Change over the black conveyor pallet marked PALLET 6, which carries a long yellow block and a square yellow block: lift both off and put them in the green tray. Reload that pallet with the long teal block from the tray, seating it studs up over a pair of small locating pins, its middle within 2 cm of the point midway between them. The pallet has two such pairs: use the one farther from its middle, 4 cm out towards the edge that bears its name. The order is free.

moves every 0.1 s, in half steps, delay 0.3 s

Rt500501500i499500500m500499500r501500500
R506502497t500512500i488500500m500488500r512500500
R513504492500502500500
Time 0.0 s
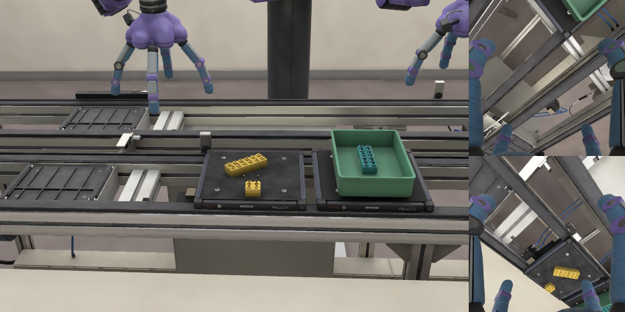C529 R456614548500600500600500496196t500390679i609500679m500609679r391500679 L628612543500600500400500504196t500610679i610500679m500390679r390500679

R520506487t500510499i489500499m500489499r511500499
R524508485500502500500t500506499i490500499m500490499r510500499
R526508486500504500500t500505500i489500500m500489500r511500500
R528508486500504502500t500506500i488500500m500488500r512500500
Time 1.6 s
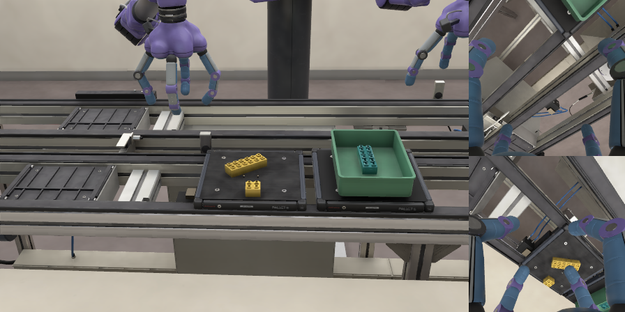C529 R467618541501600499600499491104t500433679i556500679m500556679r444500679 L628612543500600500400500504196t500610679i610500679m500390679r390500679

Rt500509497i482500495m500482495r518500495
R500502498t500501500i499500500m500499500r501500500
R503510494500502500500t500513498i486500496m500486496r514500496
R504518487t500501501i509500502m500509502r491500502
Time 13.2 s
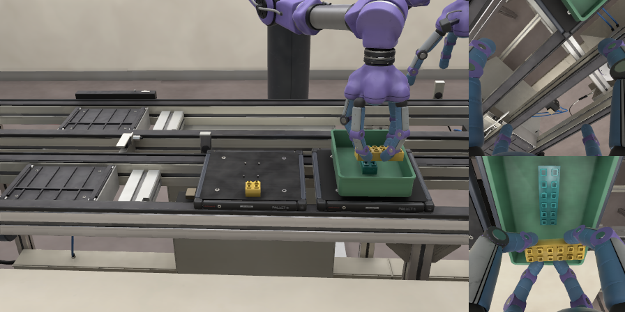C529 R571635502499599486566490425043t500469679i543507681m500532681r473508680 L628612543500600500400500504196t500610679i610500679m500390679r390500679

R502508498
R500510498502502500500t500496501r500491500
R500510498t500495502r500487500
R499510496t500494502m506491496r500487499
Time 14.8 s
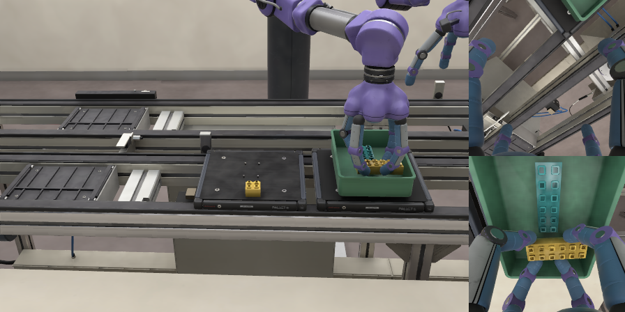C529 R571643501499599489565492425046t500465680i545505681m503530680r473504681 L628612543500600500400500504196t500610679i610500679m500390679r390500679

R500510500
R500510498
R502508498
R500506500
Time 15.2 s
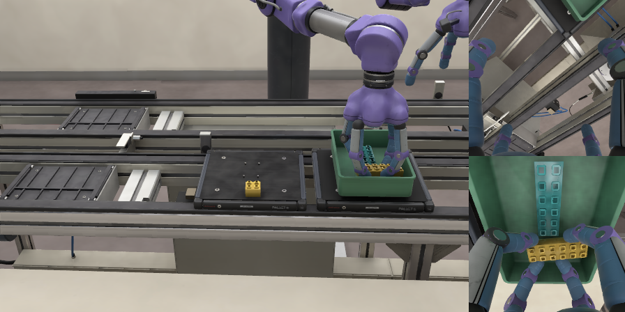C529 R571646501499599489565492425044t500468679i545504681m504531681r474506681 L628612543500600500400500504196t500610679i610500679m500390679r390500679

R500504502
hold
R502502500
hold
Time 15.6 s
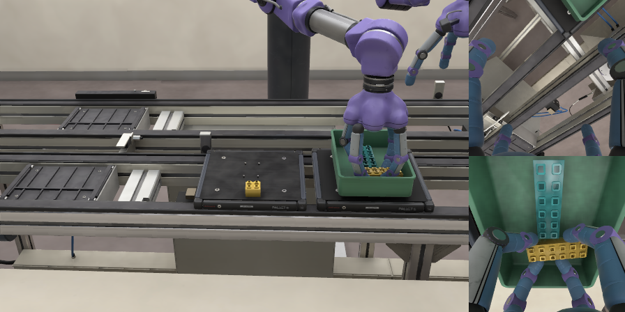C529 R571648501499599489565492425044t500468679i545504681m504531681r474505680 L628612543500600500400500504196t500610679i610500679m500390679r390500679

hold
Rt500486500i506500500m500507500r493500500
Rt500487498i511500500m500509500r492500500
Rt500489496i512501500m500508499r492501499
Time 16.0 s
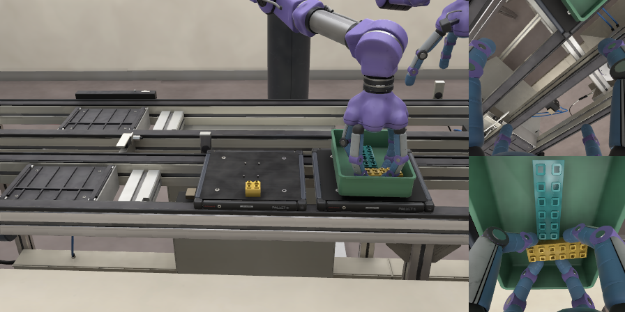C529 R571648501499599489565492425044t500467679i544504681m504531681r474505681 L628612543500600500400500504196t500610679i610500679m500390679r390500679

Rt500491499i508500500m500506500r494500500
Rt500497501i502499500m499500500r499499500
Rt500500503i496498500m500498501r502499501
Rt500503502i491497500
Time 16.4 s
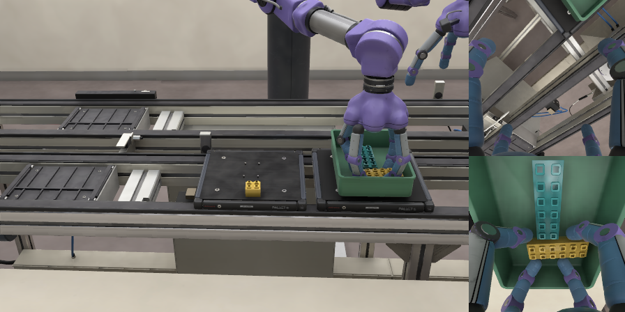C529 R571648501499599489565492425062t500456677i552504681m503537680r467505680 L628612543500600500400500504196t500610679i610500679m500390679r390500679

Rt500503501i488497500m500498500
Ri496499500m499499500r501499500
Ri503500499m498500499r499497499
Ri506499499m498500499r498497499
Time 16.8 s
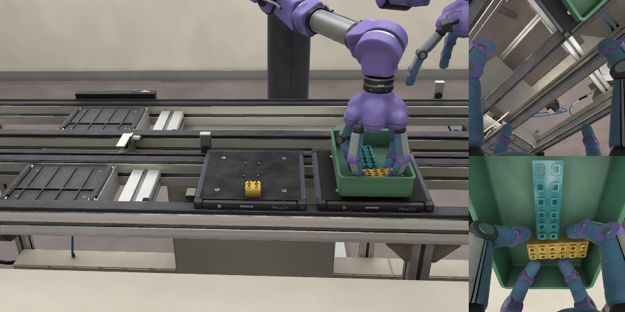C529 R571648501499599489565492425064t500453679i551503681m503537681r467504681 L628612543500600500400500504196t500610679i610500679m500390679r390500679

Ri505499499m498501499r498497499
Ri503499499
R498492500r499499499
R498484502
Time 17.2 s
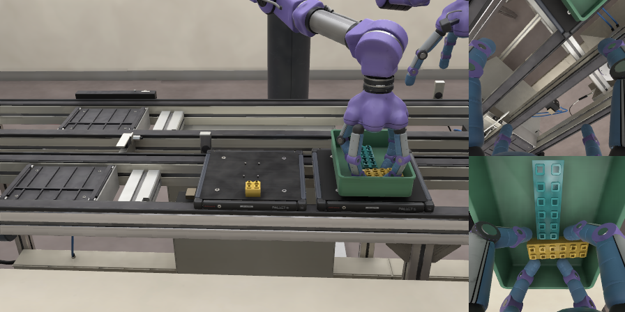C529 R571648501499599489565492425062t500455679i549501680m502536680r467502680 L628612543500600500400500504196t500610679i610500679m500390679r390500679

R500478502
R503476504
R502476502
R498482502
